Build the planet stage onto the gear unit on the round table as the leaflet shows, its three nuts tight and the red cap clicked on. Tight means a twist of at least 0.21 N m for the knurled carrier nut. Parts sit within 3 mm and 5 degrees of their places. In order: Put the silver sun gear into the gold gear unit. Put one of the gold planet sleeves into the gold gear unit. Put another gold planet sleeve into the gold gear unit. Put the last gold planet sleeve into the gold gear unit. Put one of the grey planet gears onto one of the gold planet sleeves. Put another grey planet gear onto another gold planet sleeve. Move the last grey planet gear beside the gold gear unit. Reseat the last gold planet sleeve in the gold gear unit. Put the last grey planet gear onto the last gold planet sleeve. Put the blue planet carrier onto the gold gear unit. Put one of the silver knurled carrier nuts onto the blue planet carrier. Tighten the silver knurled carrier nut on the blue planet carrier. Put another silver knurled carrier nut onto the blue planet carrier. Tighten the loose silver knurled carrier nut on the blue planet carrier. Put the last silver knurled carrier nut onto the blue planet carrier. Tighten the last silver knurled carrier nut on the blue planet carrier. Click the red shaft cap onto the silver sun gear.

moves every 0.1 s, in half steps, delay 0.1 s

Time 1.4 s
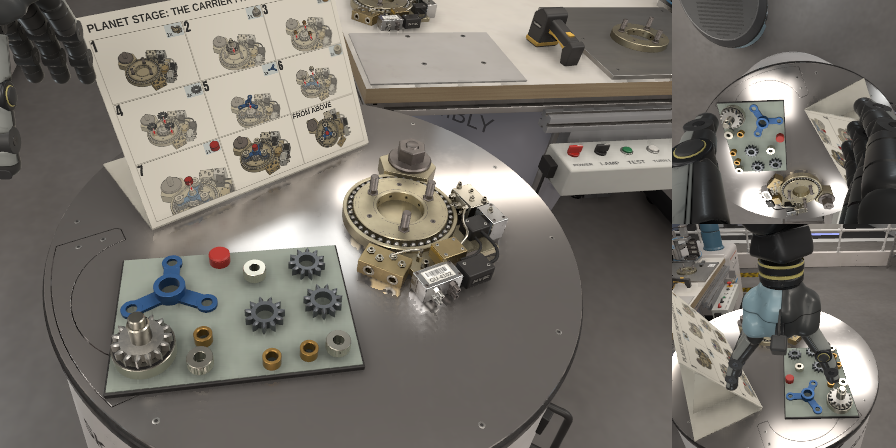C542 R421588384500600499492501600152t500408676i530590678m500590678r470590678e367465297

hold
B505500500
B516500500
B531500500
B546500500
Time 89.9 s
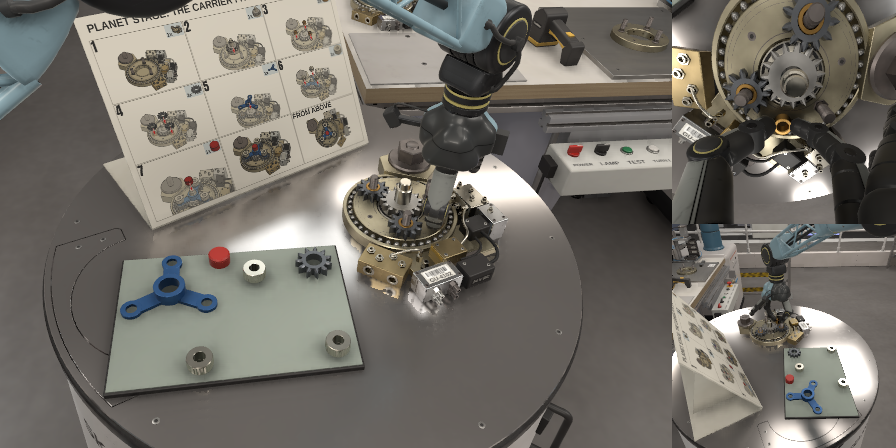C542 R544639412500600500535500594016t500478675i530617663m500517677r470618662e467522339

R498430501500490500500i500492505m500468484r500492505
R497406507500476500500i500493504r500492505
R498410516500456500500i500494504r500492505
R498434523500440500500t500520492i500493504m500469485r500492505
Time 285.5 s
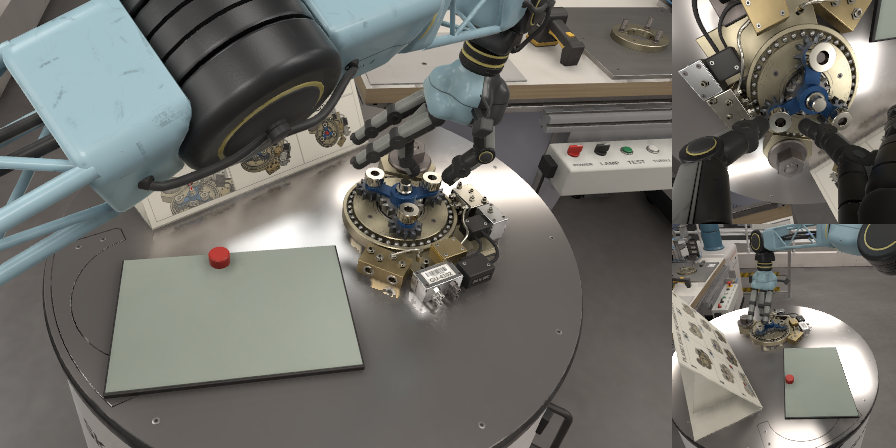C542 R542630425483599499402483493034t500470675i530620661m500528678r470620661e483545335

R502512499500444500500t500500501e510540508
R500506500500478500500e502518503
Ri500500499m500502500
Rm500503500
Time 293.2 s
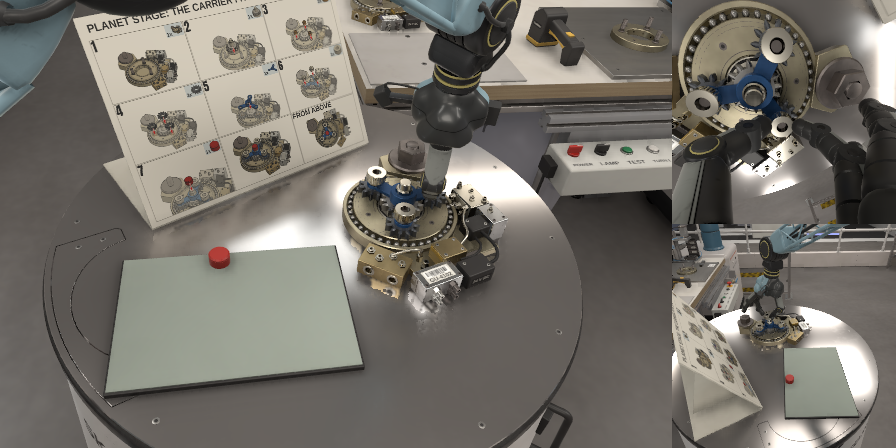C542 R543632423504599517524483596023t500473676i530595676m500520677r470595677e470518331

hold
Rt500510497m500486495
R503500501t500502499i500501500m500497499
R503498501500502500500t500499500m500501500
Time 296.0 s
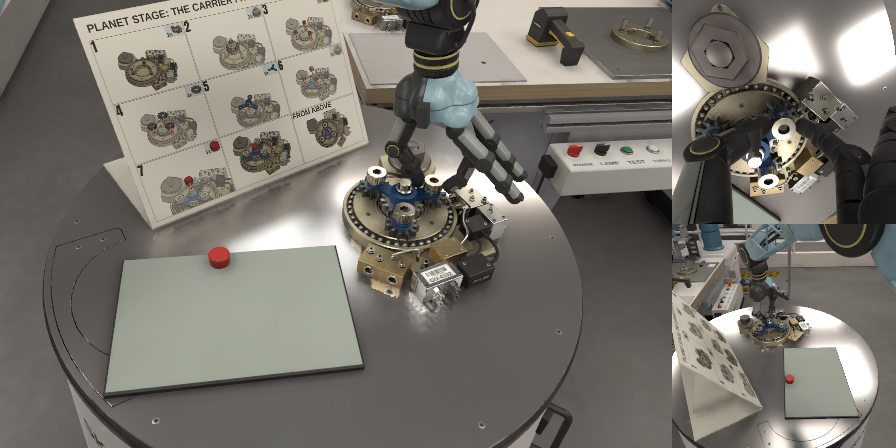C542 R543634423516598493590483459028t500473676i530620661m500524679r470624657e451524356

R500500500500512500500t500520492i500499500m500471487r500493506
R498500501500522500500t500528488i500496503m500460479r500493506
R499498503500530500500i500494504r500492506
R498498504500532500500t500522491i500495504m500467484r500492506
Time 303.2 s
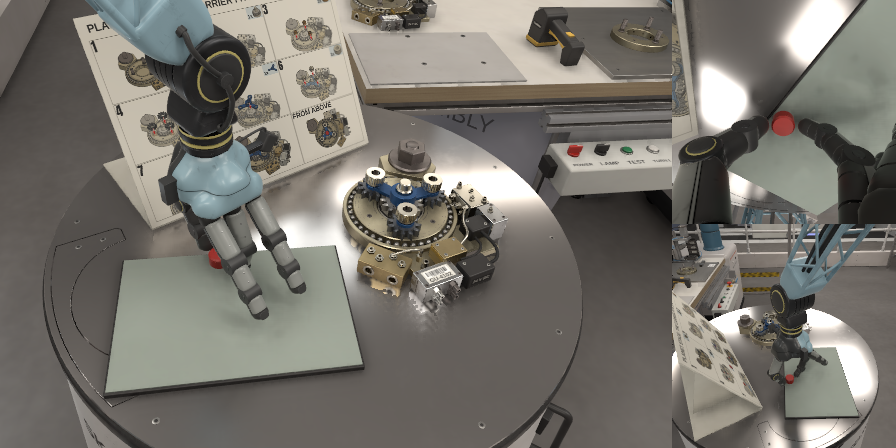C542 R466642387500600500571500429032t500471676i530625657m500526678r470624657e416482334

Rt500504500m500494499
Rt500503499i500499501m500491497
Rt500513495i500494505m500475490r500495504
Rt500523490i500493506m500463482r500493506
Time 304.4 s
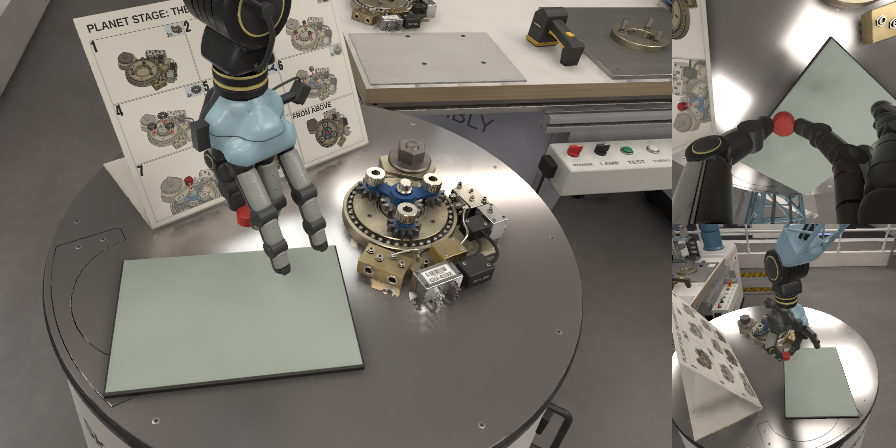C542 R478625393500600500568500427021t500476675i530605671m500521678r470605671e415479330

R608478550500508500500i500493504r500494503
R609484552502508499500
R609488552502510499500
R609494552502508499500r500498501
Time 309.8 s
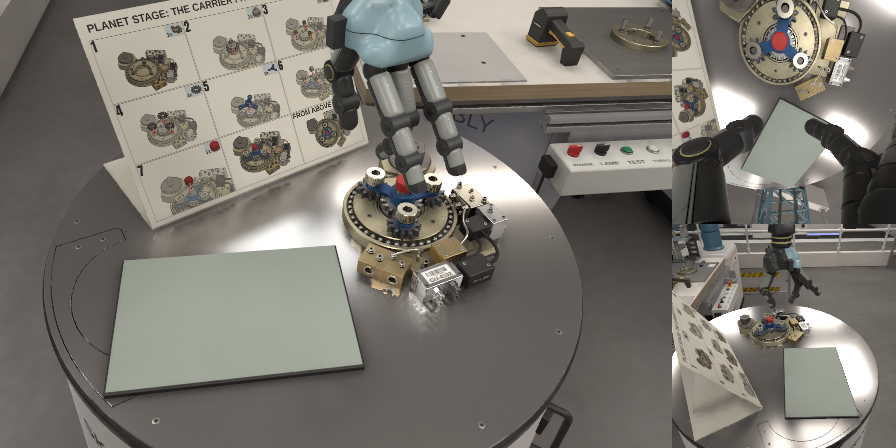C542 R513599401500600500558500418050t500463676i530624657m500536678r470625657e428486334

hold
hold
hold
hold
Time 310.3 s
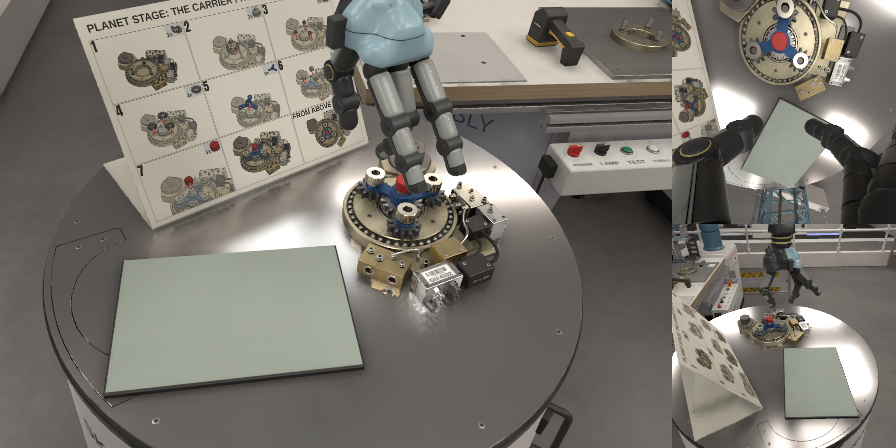C542 R513599401500600500558500418050t500463676i530624657m500536678r470625657e428486334

done
